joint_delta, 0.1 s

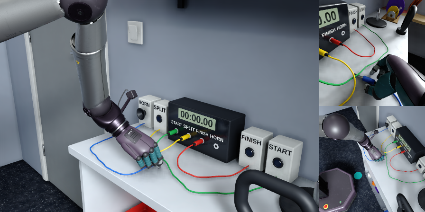R joints 39 75 39 108 44 -63 -2, 550 -117 14, 41 10 -91, 22 -97 0, 14, tips 16 26 124, 16 68 125, 7 43 74, -10 40 66, -21 39 59. Torso joints 769. Camera 72 -801 469, 56 76 -32, 81 -59 0

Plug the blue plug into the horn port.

R498504498495499500500489t500510498i501490498m500500497r500500497l500500497
